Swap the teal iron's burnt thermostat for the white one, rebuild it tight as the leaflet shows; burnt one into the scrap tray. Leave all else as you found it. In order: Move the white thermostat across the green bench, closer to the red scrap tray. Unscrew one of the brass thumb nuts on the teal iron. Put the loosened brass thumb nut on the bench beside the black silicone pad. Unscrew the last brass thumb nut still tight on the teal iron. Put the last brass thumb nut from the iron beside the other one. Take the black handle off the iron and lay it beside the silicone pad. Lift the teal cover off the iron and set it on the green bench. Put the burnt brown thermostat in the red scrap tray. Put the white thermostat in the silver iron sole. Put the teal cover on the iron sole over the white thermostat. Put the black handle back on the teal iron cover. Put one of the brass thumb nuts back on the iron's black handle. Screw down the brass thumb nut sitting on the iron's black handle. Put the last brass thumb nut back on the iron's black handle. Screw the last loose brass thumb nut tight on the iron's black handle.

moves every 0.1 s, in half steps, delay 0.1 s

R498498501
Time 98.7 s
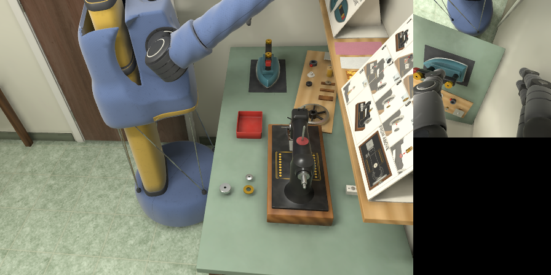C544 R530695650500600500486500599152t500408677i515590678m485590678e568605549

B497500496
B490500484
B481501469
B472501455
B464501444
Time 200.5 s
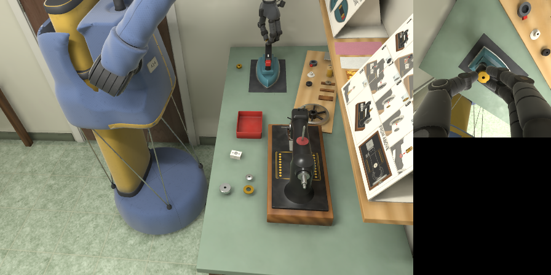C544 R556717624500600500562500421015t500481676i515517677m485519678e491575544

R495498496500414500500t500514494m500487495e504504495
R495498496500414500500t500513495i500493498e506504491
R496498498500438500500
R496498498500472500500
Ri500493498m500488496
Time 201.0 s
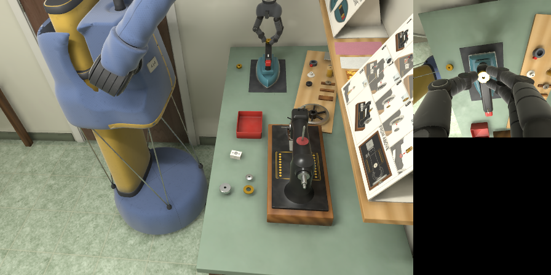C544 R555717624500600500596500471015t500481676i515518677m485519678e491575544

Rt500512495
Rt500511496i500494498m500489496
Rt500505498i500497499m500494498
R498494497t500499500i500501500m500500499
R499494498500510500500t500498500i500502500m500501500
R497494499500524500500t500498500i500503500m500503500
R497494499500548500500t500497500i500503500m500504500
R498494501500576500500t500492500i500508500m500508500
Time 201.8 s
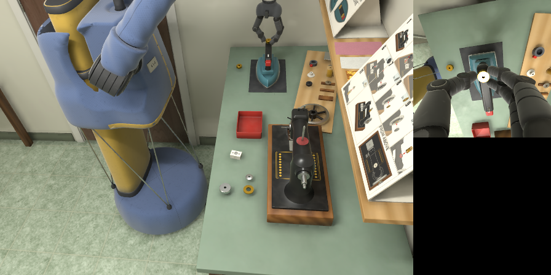C544 R555716624500600500591500460021t500478676i515521678m485522678e493576541

R501498502500596500500i500509500
R501498502500604500500i500507500
R501496502500606500500t500498500i500503500
R499496503498606501500
R499498503498604501500
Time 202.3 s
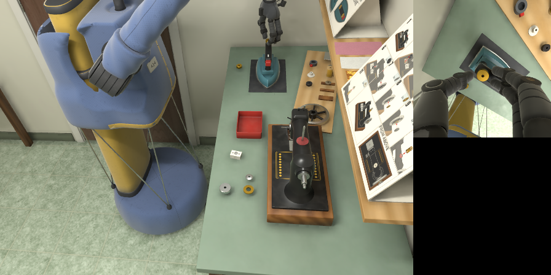C544 R556716624500600500524500403037t500470676i515530678m485529678e503585533

R501498502500604500500
R501500502499604498500t500499500
R501500502497604499500e532538487
R498498501498602501500
R500498500500604500500
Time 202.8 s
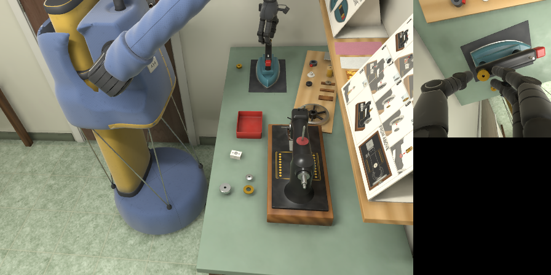C544 R556716624500600500433500426038t500469676i515530678m485530678e512595526

R499500498500604500500e528538485
R499498498498604501500
R497498499498602501500
R497500499500600500500
R497498499500600500500e520534490
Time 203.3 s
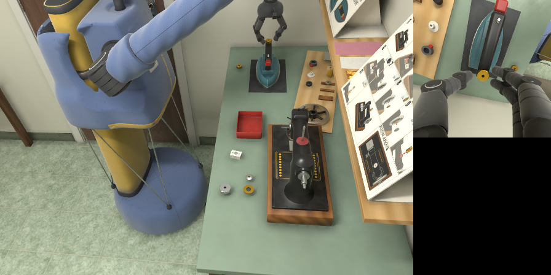C544 R556716623500600500401500513038t500469676i515530678m485530678e520605521

R497498499498600501500
R497498499498600501500
R497498499500600500500
R497500502499598498500e517530496
R496500500498594501500
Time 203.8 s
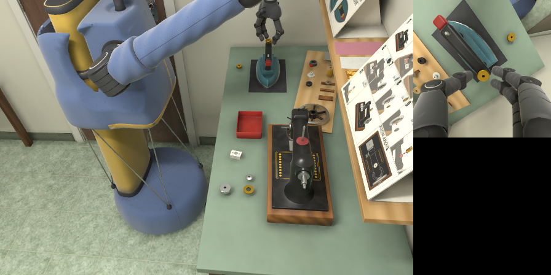C544 R556716622500600501452499587038t500469676i515530678m485530678e524614519

R495500503498588501500e510518501
R496500500500588500500e497494502
R495500503500590500500
R497500502500596500500e509516499
R498502501500594500500e499496503
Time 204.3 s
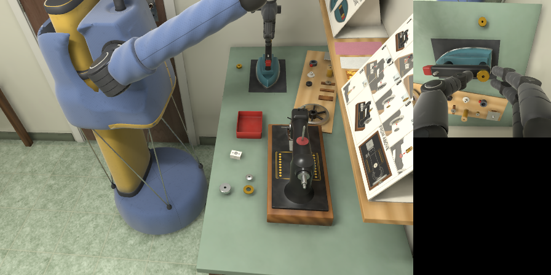C544 R555716623500600500534500594038t500469676i515530678m485530678e525616519

R497500502500590500500e496492505
R495500503500582500500
R498502501500550500500e504508500
R501502502e495490503
R499500503500502500500
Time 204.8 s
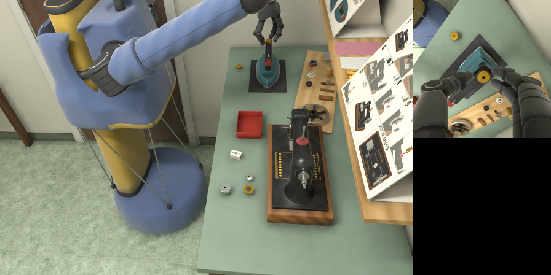C544 R555717623500600500584500554038t500469676i515530678m485530678e525615520

R498498501
hold
R498498501
Rt500503500i500497500m500496500
Rt500511500i500489500m500489500
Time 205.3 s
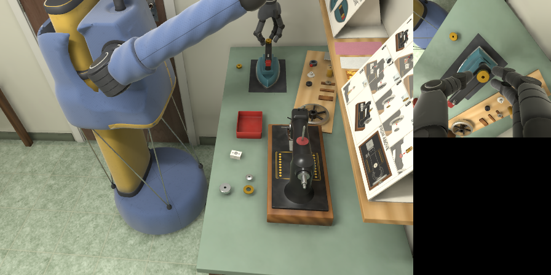C544 R555717623500600500585500553038t500469676i515530678m485529678e524614520

Rt500508498i500493498m500493498
Rt500501500i500499500m500498500
Rt500503501i500497501m500497501
Rt500497501i500498501
Ri500496500m500496500
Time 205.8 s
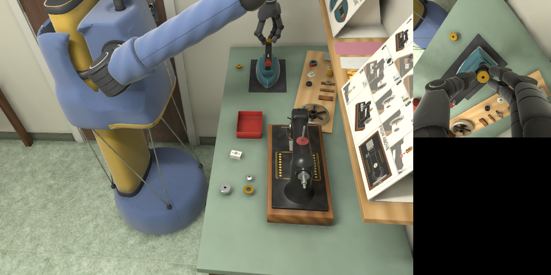C544 R555717623500600500584500554022t500477676i515521678m485521679e524614520

Rt500510497i500493498m500492497
Rt500524491i500484494m500483493
Rt500534483i500476489m500475488
R498496501500494500500t500527487i500480491m500478490
R498496501500460500500t500526488i500480492m500479491
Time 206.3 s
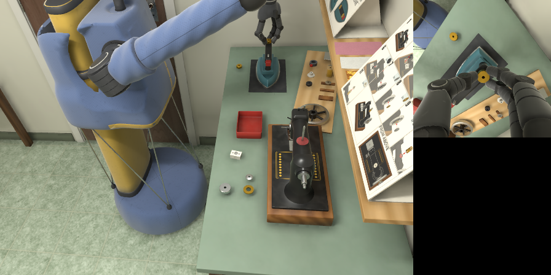C544 R555717623500600500583500555015t500481675i515518677m485518677e524614520

R500496500500424500500t500523490i500482493m500481493e489476505
R500496500500404500500t500521491i500483494m500483494
R498496501499398498500t500520492i500484494m500484494
R498498501500400500500t500519492i500485494m500485494e479468508
R498498501500400500500t500518493i500487495m500486495
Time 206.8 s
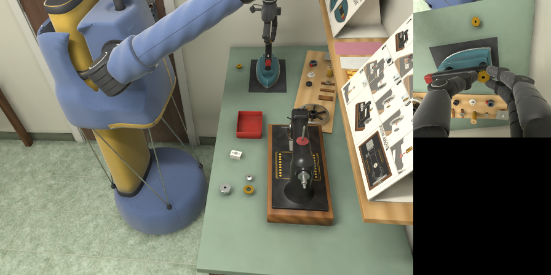C544 R555717623500600500515500599015t500480675i515518677m485517677e520606521

R498498501500400500500t500516494i500488496m500488496
R500498500500398500500t500515494e480468513
R500498500500398500500i500489496m500489496
R499498503500398500500t500514495i500489496e476466518
R499498503500398500500t500512495i500490496m500490496
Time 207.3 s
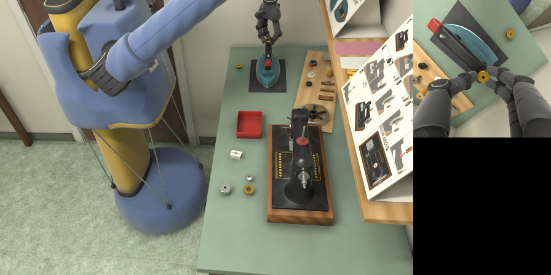C544 R556717623499600500428500570016t500480676i515518677m485518678e514597525

R498498501500398500500t500512496e472466520
R498498501500396500500i500491497m500491497
R497498502502394499500
R497498502502392499500e468464525
R497498502500394500500t500512495i500492497m500492497
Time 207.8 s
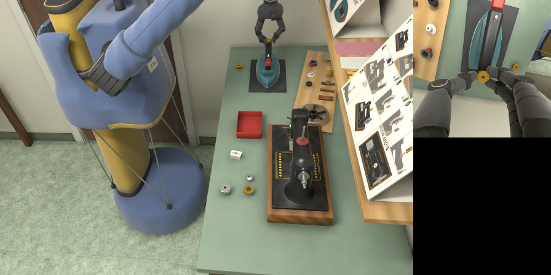C544 R556717623499600500402500480016t500480676i515518677m485518678e505587531

R495498503500394500500t500511496
R495498503500394500500m500493497
R495498503502394499500e463468535
R495498503502398499500
R496498500500406500500
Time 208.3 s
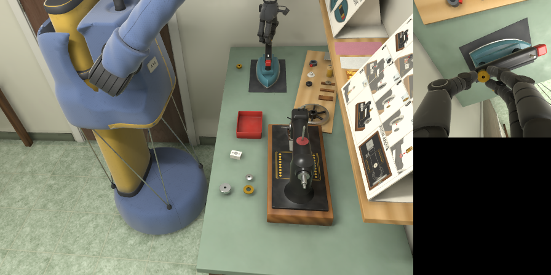C544 R556717624500600500462500407016t500480676i515519677m485518677e495578541

R496498500500412500500t500512495i500490496m500491497e481488519
R496498500500414500500e493496507
R497498499502416499500e497498502
R497498499500416500500t500513495e500500500
R496498500500414500500t500514495i500489496m500490497e505504497
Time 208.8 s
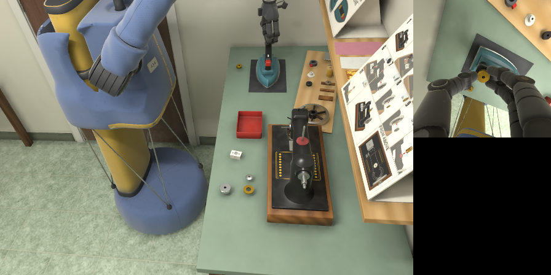C544 R555717624500600500541500409016t500480676i515519677m485518677e491575544

R496498500500414500500t500514494e503502498
R497498499500414500500e505504497
R497498499500414500500t500513495e504502500
R497498499500424500500e508506495
R498498501500454500500
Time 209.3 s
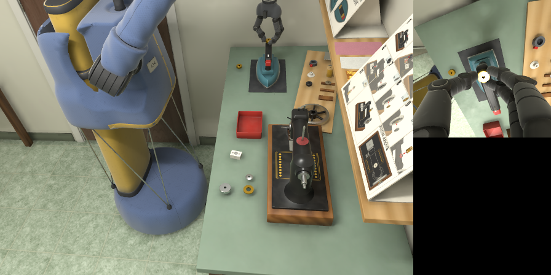C544 R555717624501600500593499464016t500480676i515519677m485518678e492575543

R498498501500484500500
hold
hold
R498496504t500509497i500493498m500494498
R498494504500502500500t500503499i500498499m500498499
R498492501500514500500t500499500i500501500m500501500
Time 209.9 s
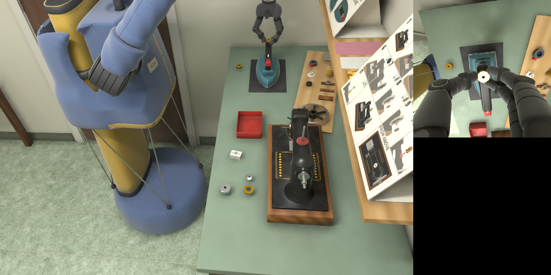C544 R555717624500600500595499470017t500480676i515519678m485519678e492575543

R498492501500532500500t500498500i500502500m500502500
R499492503500562500500t500497500i500503500m500503500
R499496503500590500500t500496500i500504500m500504500
R499496503500606500500t500492500i500509500m500509500
R501496502500610500500i500507500
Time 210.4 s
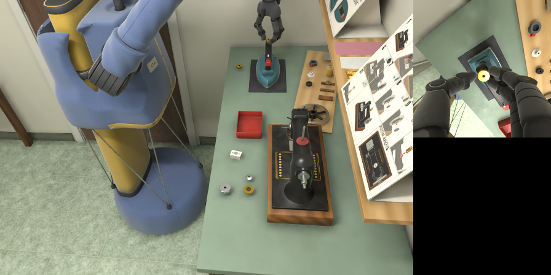C544 R555716624500600500558500419029t500474676i515525678m485525678e499581536

R500496500500606500500i500504500m500505500
R498498501500604500500
R501498502500604500500
R501500502498604501500
R501500502498604501500
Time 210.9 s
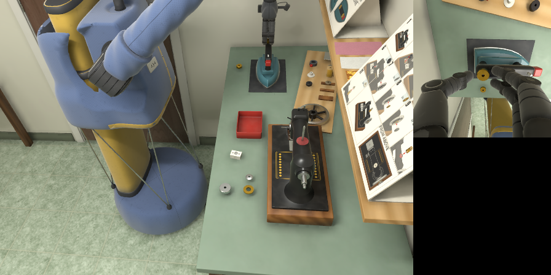C544 R556716624500600501465500406037t500470676i515529678m485529678e509591528

R500500500497604499500e529536486
R499498498499604498500
R497498499500602500500
R500500500500600500500e526538488
R500500500498598501500
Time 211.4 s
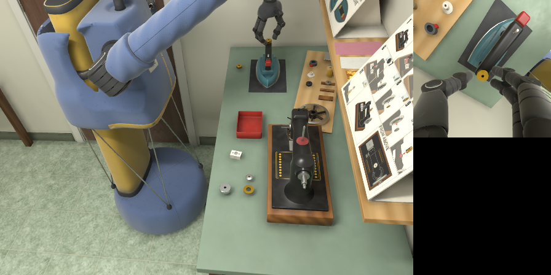C544 R556716623500600501403500476037t500470676i515529678m485530678e516601523

R498498501498600501500
R497498499500600500500
R497500499500600500500e521534492
R497500499498600501500
R496498500498600501500
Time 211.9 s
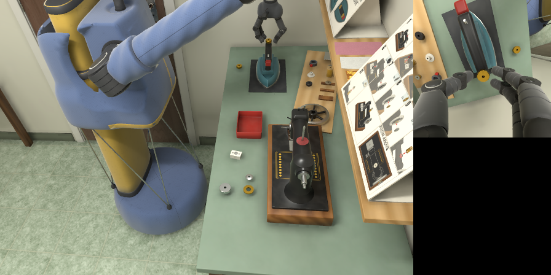C544 R556716623500600501423499564037t500470676i515529678m485530678e522610520

R496500500500600500500e519532493
R497500499500596500500
R496500500500592500500
R496502500498588501500e500502504
R495500503498586501500e494490509
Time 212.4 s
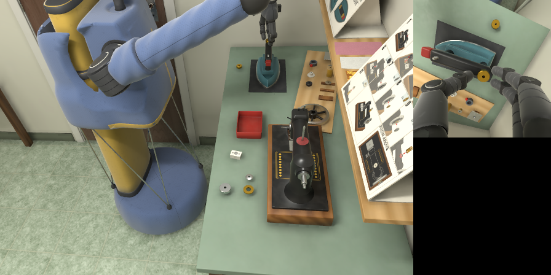C544 R555717622500600501500499600037t500470676i515529678m485530678e525616519

R495498503499586498500
R497500502500584500500e508514497
R498502501500558500500e498494501
R498502501500524500500e492482505
hold
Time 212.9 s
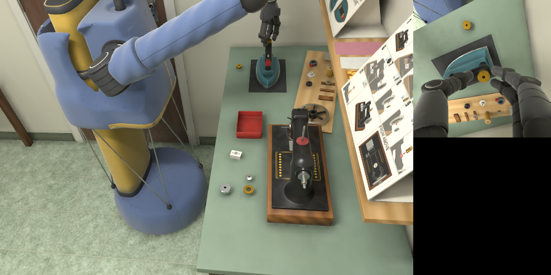C544 R555717623500600500556500583037t500470676i515529678m485530678e524614520

R498498501
hold
hold
Rt500501500i500499500m500498499
Rt500509500i500491500m500489499
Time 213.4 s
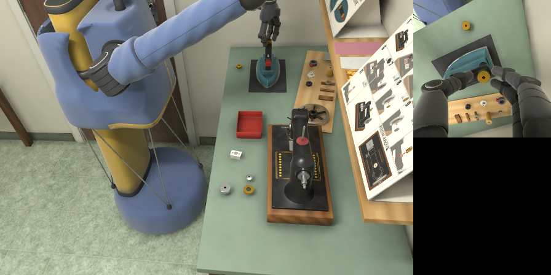C544 R555717623500600500556500583037t500470676i515529678m485529678e524614519

Rt500505499i500496499m500495499
Rt500500501i500499500m500500501
Rt500504501i500496501m500496501
Rt500503501i500497501m500496501
Rt500505500i500495500m500494500
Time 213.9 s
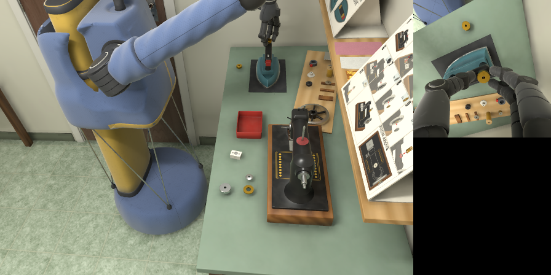C544 R555717623500600500556500583023t500477677i515522678m485522679e524614519

Rt500510496i500493497m500492497
Rt500520492i500485495m500484494
R498498501500472500500t500512495i500491497m500489496
R501496502500432500500t500509497i500495499m500492497e487478506
R501496502500408500500m500491497
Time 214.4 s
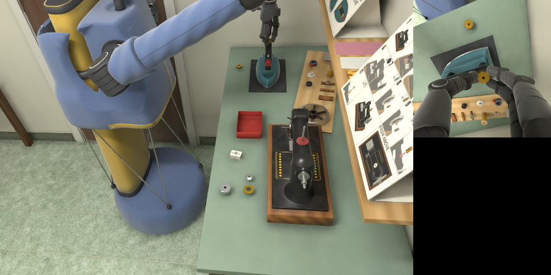C544 R555717623500600500535500594016t500480676i515518677m485519678e523612520

R501496502500402500500t500511496i500494498
R501496502500402500500t500513495i500493497m500490496e482468509
R501496502500402500500i500493498m500490497
R499498503501402497500t500511496i500494498m500491497
R500496504502400499500e477466512
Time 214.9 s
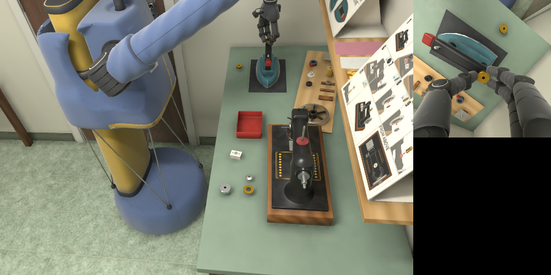C544 R556717622500600500447500585016t500480676i515518677m485519678e518603522

R500498504500396500500i500495498
R499498506500396500500t500510496m500492497
R499496506500396500500e474466519
R499496506500398500500
R498496504502398499500
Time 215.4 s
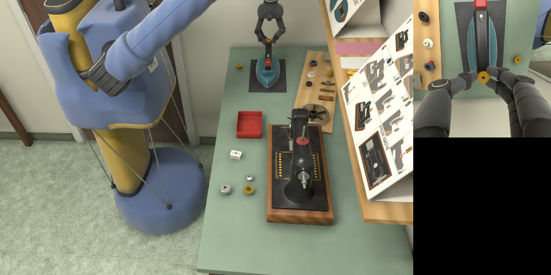C544 R556717623499600500400499504016t500480676i515518677m485519678e510593528

R498496504502398499500t500512496i500494498m500491497e469466522
R496496505500396500500
R496496505500398500500
R495496503502398499500
R494496502502398499500e465466527
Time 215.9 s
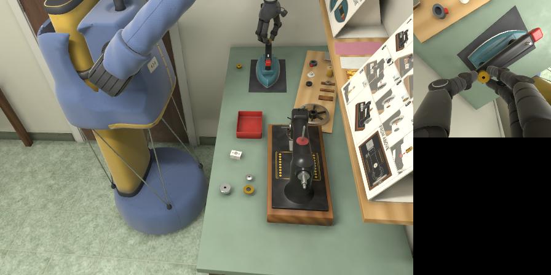C544 R556717624500600500439500421016t500480676i515518677m485519678e502584535

R494496502500396500500t500510496i500495498m500492497
R494496502500396500500t500509497i500496499
R494496502500402500500m500493498
R494498499500410500500t500508497
R497496499501414502500e493494507
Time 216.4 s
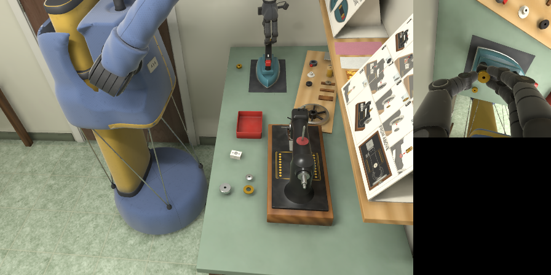C544 R556717624500600499527499404017t500480676i515519678m485520678e492576544

R497498499501418502500t500507497e501500497
R498498497502418499500i500496499e504502495
R496498498502418499500t500506498e506504491
R496498498500418500500t500507497e505504497
R497496499500422500500e501502502
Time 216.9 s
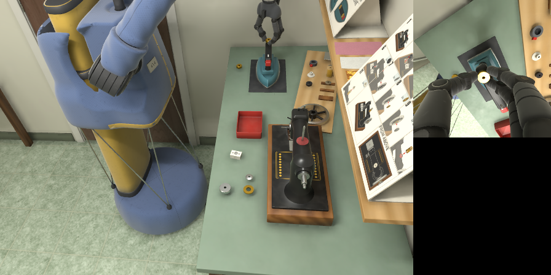C544 R555717624500600500587500450017t500480676i515519678m485519678e491575543

R497488499500450500500e502502496
R497478499500482500500t500508497i500496498m500492497e504502488
R498472501e502498489
R498472501t500506498i500497499m500493498e497496495
R498478501t500507497m500493497
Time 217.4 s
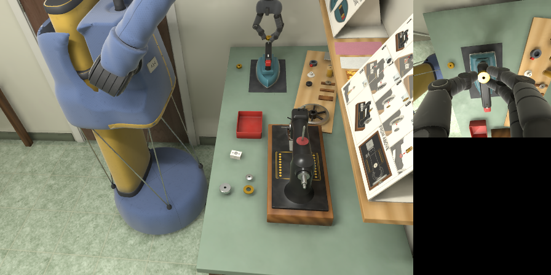C544 R555712624500600500596500471017t500480676i515519677m485520678e491574541

R498486501t500508497i500496499m500492497
R498490501
Rt500508497i500495498
R498494501t500509497m500491497
hold
